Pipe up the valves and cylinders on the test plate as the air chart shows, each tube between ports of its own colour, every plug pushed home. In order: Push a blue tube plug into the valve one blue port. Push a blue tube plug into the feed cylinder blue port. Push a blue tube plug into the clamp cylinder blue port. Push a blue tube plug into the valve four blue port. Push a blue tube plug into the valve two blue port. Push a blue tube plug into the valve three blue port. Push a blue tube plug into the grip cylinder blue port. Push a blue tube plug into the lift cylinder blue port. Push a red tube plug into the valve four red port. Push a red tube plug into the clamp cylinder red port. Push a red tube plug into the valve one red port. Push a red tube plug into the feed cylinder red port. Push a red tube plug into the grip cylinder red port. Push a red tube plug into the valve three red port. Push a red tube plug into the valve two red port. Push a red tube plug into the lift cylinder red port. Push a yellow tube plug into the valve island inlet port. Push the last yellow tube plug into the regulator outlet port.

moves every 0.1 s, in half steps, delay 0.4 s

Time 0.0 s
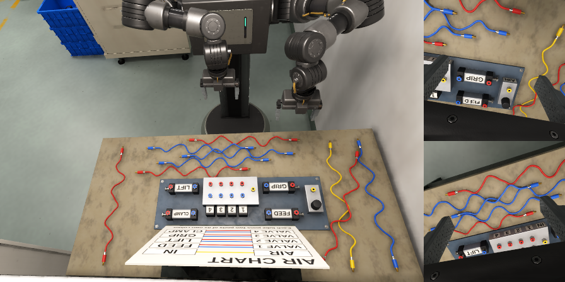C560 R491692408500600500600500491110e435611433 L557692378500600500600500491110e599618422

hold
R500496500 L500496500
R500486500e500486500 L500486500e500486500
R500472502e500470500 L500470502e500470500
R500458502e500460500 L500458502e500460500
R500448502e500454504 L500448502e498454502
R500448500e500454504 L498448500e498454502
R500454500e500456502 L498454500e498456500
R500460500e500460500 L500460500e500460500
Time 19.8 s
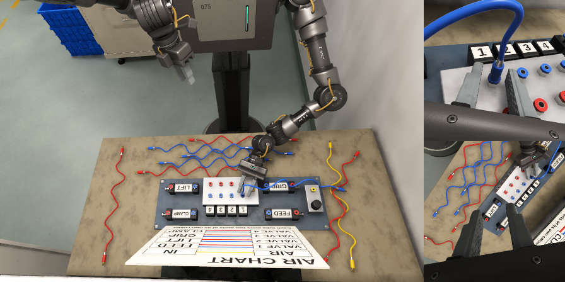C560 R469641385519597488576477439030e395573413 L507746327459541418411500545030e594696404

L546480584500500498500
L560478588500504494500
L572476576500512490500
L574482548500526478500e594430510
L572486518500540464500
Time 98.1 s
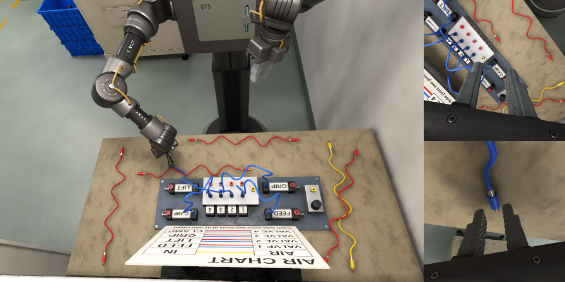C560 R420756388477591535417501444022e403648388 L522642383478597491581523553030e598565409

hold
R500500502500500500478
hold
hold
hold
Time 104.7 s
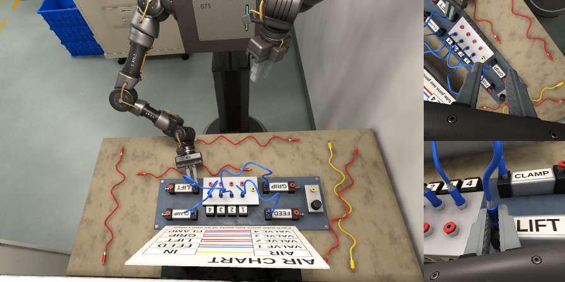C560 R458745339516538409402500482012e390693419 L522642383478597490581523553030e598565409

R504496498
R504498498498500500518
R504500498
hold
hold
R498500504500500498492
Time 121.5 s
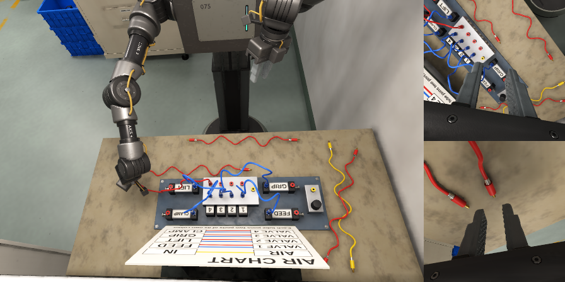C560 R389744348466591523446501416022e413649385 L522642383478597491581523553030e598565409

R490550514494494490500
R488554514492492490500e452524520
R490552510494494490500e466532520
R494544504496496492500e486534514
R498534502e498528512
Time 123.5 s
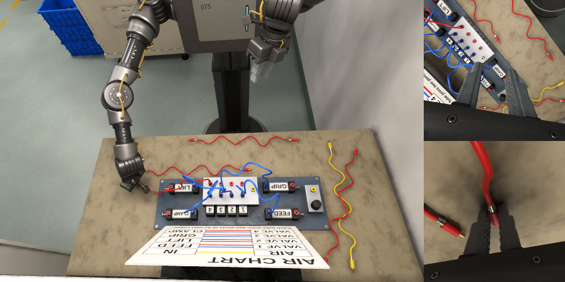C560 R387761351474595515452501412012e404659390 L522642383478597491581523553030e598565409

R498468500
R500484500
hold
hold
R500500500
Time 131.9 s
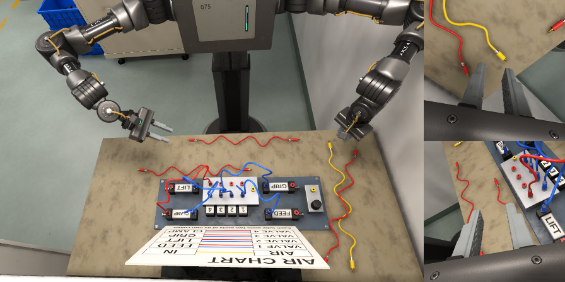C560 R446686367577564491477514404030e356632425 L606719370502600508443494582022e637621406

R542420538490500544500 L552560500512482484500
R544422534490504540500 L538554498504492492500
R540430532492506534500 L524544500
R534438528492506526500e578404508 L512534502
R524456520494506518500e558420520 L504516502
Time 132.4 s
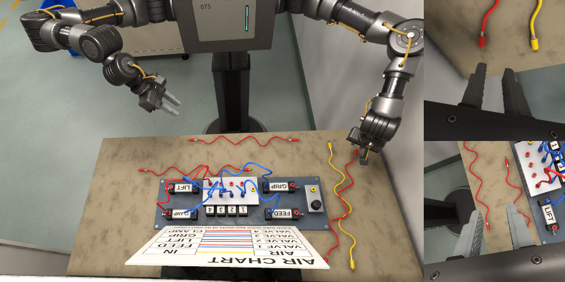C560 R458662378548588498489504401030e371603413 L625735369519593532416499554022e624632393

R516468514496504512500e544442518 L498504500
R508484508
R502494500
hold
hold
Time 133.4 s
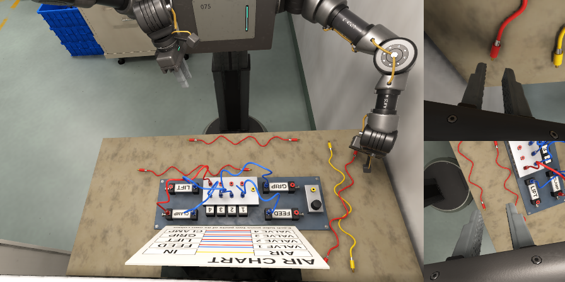C560 R468643386520597488484491402030e395574413 L631745369521591535414501551022e621641391

L506542508e494538502
L504530504e492526500
L502520502
L500510502
hold
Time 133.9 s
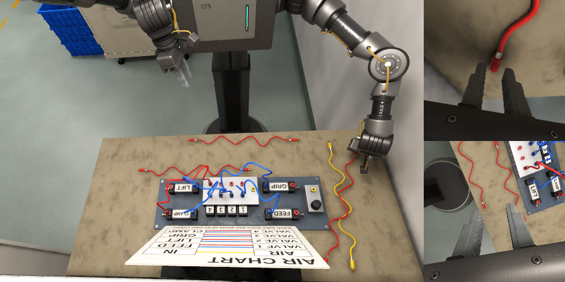C560 R468643386520597488484491402030e395574413 L634757373520592535414500551022e621651393

hold
hold
L500500500500500500478
hold
hold
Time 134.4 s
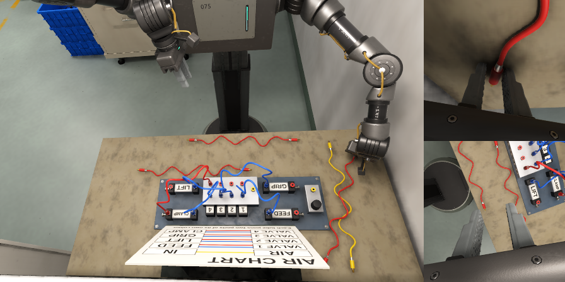C560 R468643386520597488484491402030e395574413 L634762374520592534414500551022e619655393

hold
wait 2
L500492500
L500478500
L498462500
L498448500
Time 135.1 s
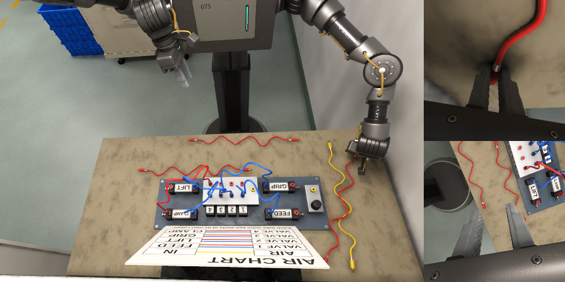C560 R468643386520597488484491402030e395574413 L634762373520592534414500551012e619655393

L498446502
L498454502
L500468502
hold
hold
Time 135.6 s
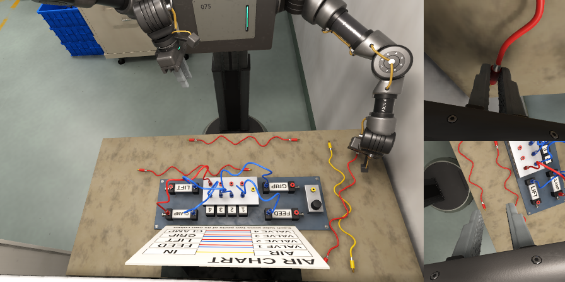C560 R468643386520597488484491402030e395574413 L634753373521592534414500551012e623649394

hold
hold
hold
hold
L498486518
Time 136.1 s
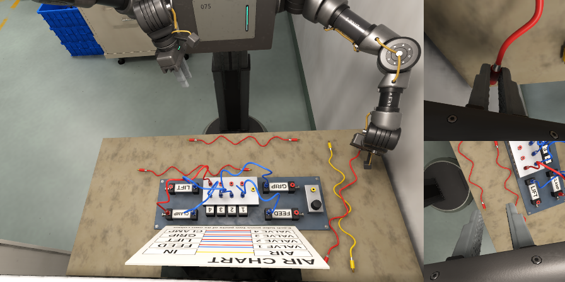C560 R468643386520597488484491402030e395574413 L634748374520592534414500551012e625644395

L498476542500504500500
L488476568504514504500
L472482586508526510500
L456490596512536514500
L446498600514540516500
L438502598516538518500
L432502594518534522500
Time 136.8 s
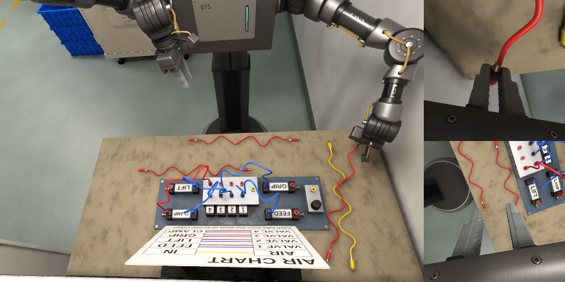C560 R468643386520597488484491402030e395574413 L633744382521592534417499556012e632641401

L428502592518530524500e502510504
L424502594518526526500e498514500
L414502592518520526500e492520494
L404500588516516528500e488524490
L398498584516512530500
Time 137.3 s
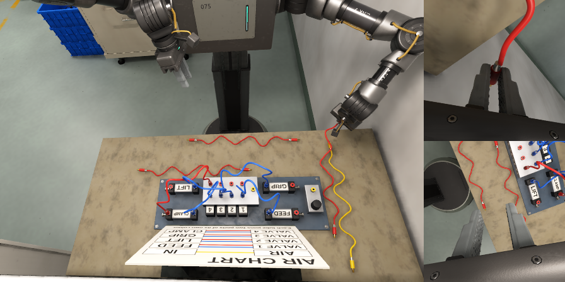C560 R468643386520597488484491402030e395574413 L618743407520591538441480579012e639640408

L398496576516506532500
L390494562514502534500
L382494546510498536500
L376490524506492538500e482528490
L376488504502486538500e488522494
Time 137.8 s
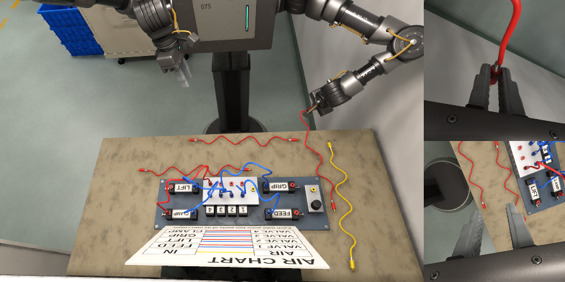C560 R468643386520597488484491402030e395574413 L595744430506588548464457583012e637645407

L378488480496482540500e494522502
L384490462490478540500e504524512
L392490438484472540500e510522518
L404492420478470538500e514520522
L420492408472468534500e516520526
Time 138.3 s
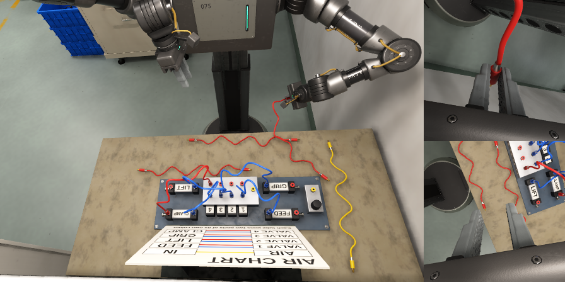C560 R468642386520597488484491402030e395574413 L564741440477582553478443579012e632653404

L432492400466468530500
L446494392464468524500
L460496388464468520500
L470494382462466518500
L480492382462466516500e506526522
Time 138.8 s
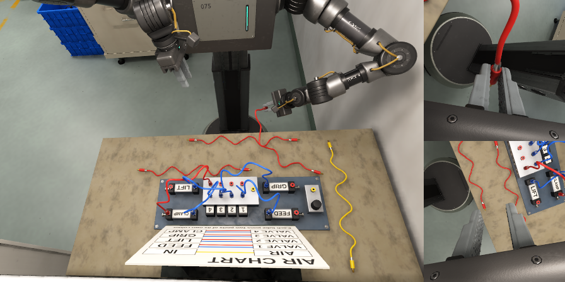C560 R468642386520597488484491402030e395574413 L537738424441575531478449583012e634659407

L488492378462464514500e500528516
L490492376462464512500e492534510
L486488372462462510500e480542502
L480484372464462510500
L472484376466462508500
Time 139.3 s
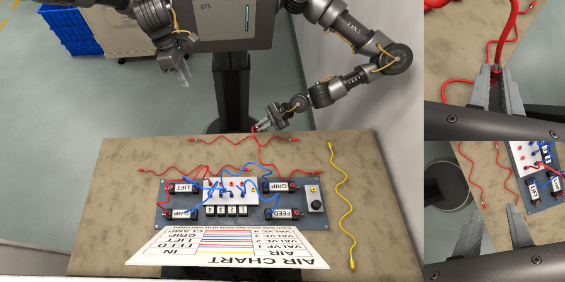C560 R468643386520597488484491402030e395574413 L527736395426566488461472588012e636665413

L462486382470464506500
L454496398478472506500
L448510410484480504500
L452524428
L458532444e438520472
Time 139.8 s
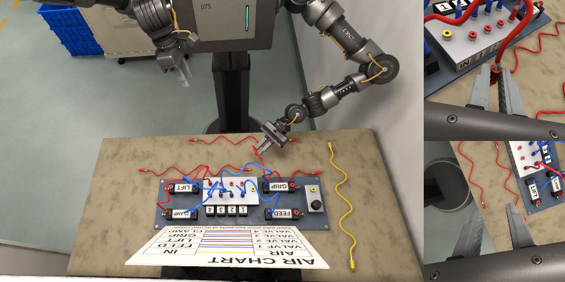C560 R468643386520597488484491402030e395574413 L522732363431548446436493577012e629676412

L472530460498498500500e454512478
L482526474
L492516488
hold
hold
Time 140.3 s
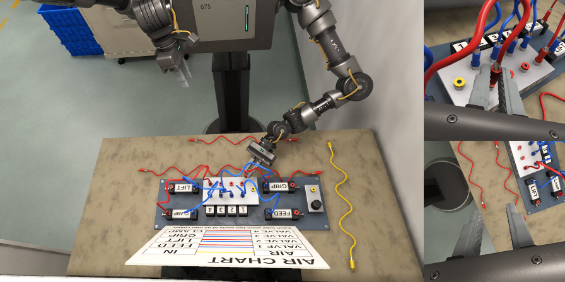C560 R468643386520597488484491402030e395574413 L510735341438539432426500567012e612687405

hold
hold
hold
L498506504
L496510508
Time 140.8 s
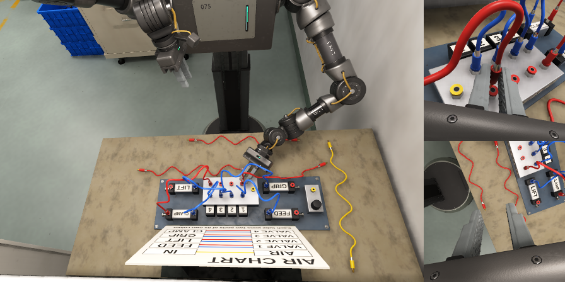C560 R468643386520597488484491402030e395574413 L507739338439539431425500566012e607688403

L496512506
L496512500
L498514500
L502516502
L504520500
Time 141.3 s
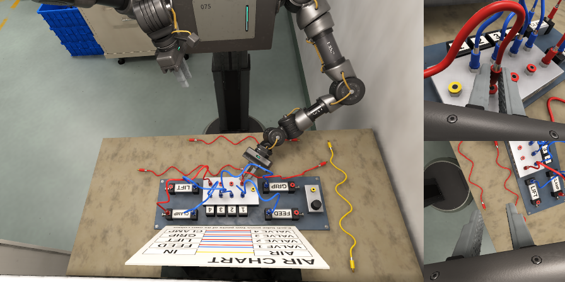C560 R468643386520597488484491402030e395574413 L507740339439539431425500567012e607689404

L504524500
L504524500
L504528500
L504522500
L504520500
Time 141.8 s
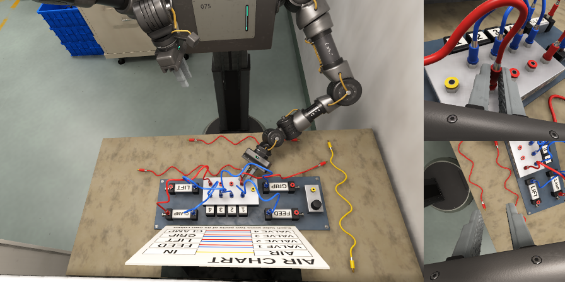C560 R468642386520597488484491402030e395574413 L506743339438538431425500567012e605691405

L504514500
L506508500
L504504500
hold
L504502498
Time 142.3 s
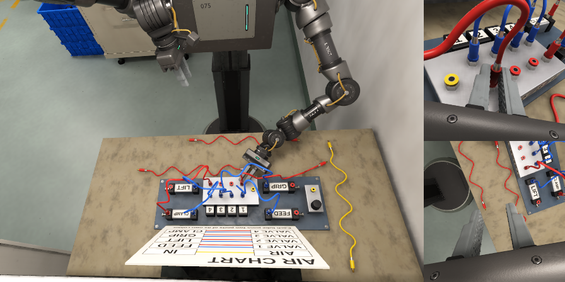C560 R468642387520597488484491402030e395574413 L507744339438536430425500567012e605692406

hold
hold
hold
L504506498
L504508498500500498518
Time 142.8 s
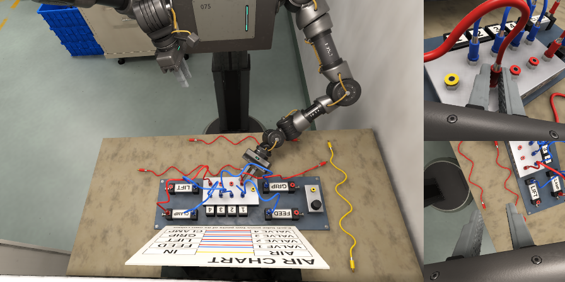C560 R468643386520597488484491402030e395574413 L507744339438538431425500567012e605692405

hold
hold
hold
L502498504500500500492
L514488520
L532480538
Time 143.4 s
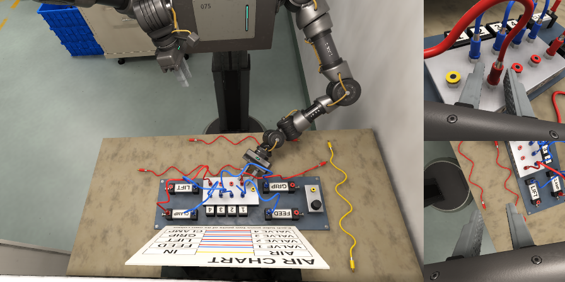C560 R468643386520597488484491402030e395574413 L507745339439539431426500567030e605692405

L552474556
L568474564500502498500
L584474546500514488500
L596474518500528476500
L596478498500538466500
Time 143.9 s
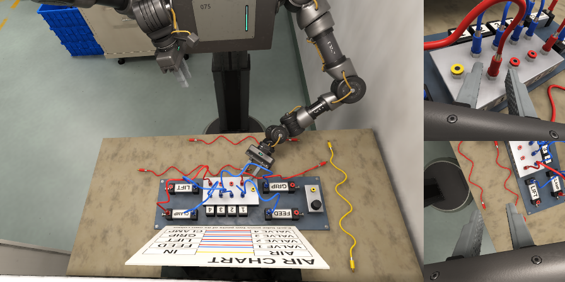C560 R468643386520597488484491402030e395574413 L512742344439539431425501567029e610691407

L596480490504540460500e558384484
L596480486508540456500
L596478488512538454500
L596478492516534454500
L598476494520530452500
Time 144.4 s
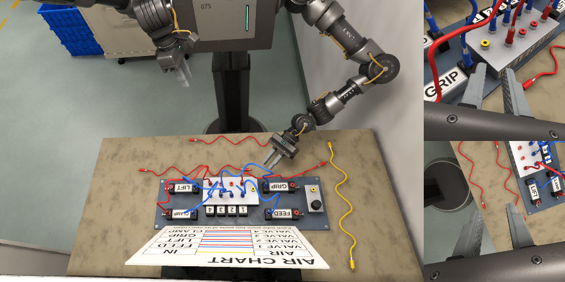C560 R468643386520597488484491402030e395574413 L535736352435551444442514580022e631674413

L598478494522526448500
L600480492522524446500
L600482496522520446500e464432452
L600482500520514444500e460438452
L600480498518510446500e458444456
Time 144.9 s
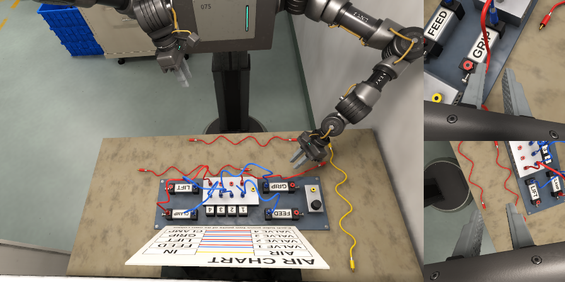C560 R468642386520597488484491402030e395574413 L560730350449581471476519595022e638649408

L598478490518506450500
L580482476514502456500
L556490466510498464500
L526494462508498474500
L502498466506498484500
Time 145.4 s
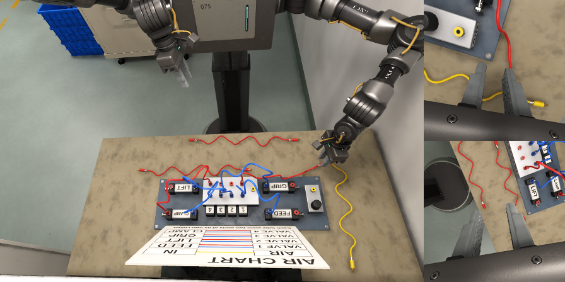C560 R468642386520597488484491402030e395574413 L586726350489599493497507600022e630632398

L496500480502498492500
hold
hold
L500498500
hold
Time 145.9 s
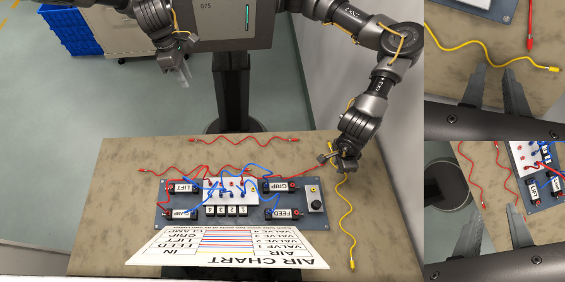C560 R468643386520597488484491402030e395574413 L595724342513599501497500600022e616628388

hold
hold
L498500498
hold
hold
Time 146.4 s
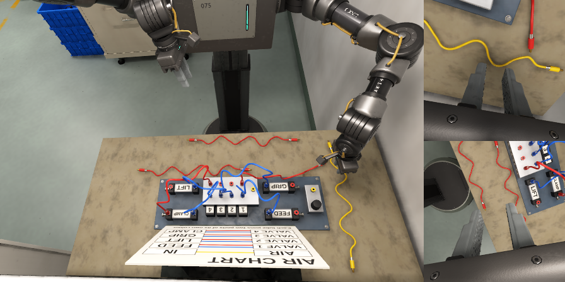C560 R468643386520597488484491402030e395574413 L596724342513599501497500600022e615628387

hold
hold
L498512514500492496500
L498526530500482494500
L496538544500472492500
L494544554500464490500
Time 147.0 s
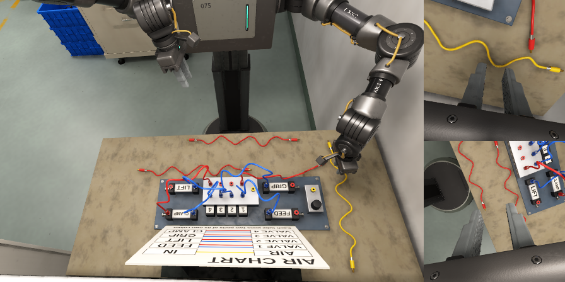C560 R468643386520597488484491402030e395574413 L595724341513599500497500600022e615628387

L492546552502460484500e478528488
L492546546506464482500e458522476
L494542542506476486500e466522480
L498540540504488492500e490524496
L500534534e502524502
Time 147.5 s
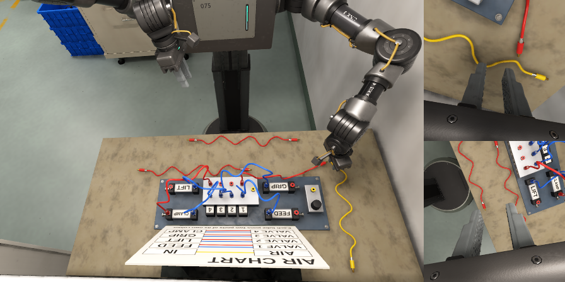C560 R468643386520597488484491402030e395574413 L594732350519598504478501597022e615633387

L500526526e502516502
L500514514
hold
hold
hold
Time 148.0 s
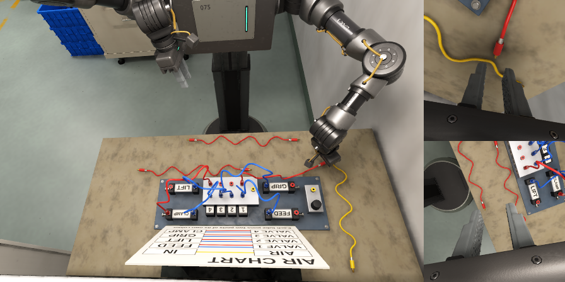C560 R468643386520597488484491402030e395574413 L593743361528595512459501591022e610639384

hold
hold
L504500502
L504500504
hold
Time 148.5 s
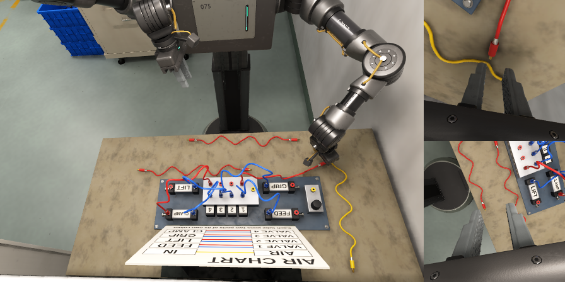C560 R468643386520597488484491402030e395574413 L593745362527595512460501591022e610640384

hold
hold
hold
L504516500
L508534500
